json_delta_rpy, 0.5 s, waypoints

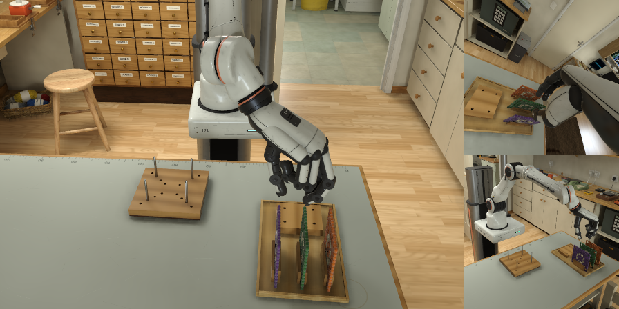R 751 163 205, 10 2 -100, 37 93 5, 34, tips 21 39 176, 33 94 178, 9 95 177, -14 57 94, -31 56 85. Base. Camera 1461 37 772, -83 0 -56, 0 100 1

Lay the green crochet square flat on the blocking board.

{"arm": {"position": {"x": 20.5, "y": 22.9, "z": -30.2}, "rotation": {"roll": -2.5, "pitch": -1.1, "yaw": 15.3}, "grip": 0.19, "thumb": {"thumb_x": 0.3, "thumb_y": 6.0, "thumb_z": -0.8}, "index": {"index_x": -0.1, "index_y": -4.3, "index_z": -0.3}, "middle": {"middle_x": 0.0, "middle_y": -3.6, "middle_z": -0.3}, "ring": {"ring_x": 0.0, "ring_y": 0.5, "ring_z": -0.8}, "little": {"little_x": 0.8, "little_y": 0.0, "little_z": -0.8}}, "base": {"forward": -0.1, "left": -0.1, "turn_left": 0.0}}
